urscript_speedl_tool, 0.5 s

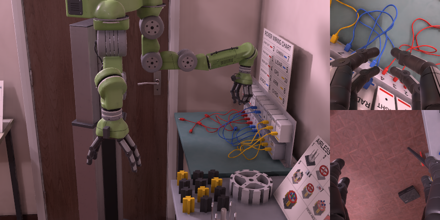R -152 621 1142, 0 100 0, 96 0 -29, 126, tips 18 -74 147, 18 74 147, -18 74 147, -18 -74 147. L 388 732 1994, -10 99 -12, -62 3 79, 17, tips 19 16 147, 18 -17 146, -18 -16 147, -18 17 146. Base. Camera 918, 0 37 93, 100 -1 0

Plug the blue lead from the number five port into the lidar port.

speedl(in_tool([0.000, 0.000, 0.000, 0.00, 0.00, 0.00]), a=5) # right
rq_move(0) # right
set_thumb([0.000, 0.000, 0.000]) # right
set_index([0.000, 0.000, 0.000]) # right
set_middle([0.000, 0.000, 0.000]) # right
set_ring([0.000, 0.000, 0.000]) # right
speedl(in_tool([-0.004, 0.065, 0.010, 0.17, 0.20, -0.63]), a=5) # left
rq_move(220) # left
set_thumb([0.000, 0.000, 0.000]) # left
set_index([0.000, 0.000, 0.000]) # left
set_middle([0.000, 0.000, 0.000]) # left
set_ring([0.000, 0.000, 0.000]) # left
set_base([0.000, 0.000, 0.000])
